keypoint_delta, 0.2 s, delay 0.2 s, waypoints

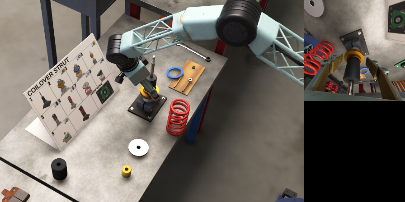R 114 1402 1220, 40 88 24, -54 2 84, 100. Camera 1520, 7 77 63, 100 -9 0

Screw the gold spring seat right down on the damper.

R536498472482502624378498479
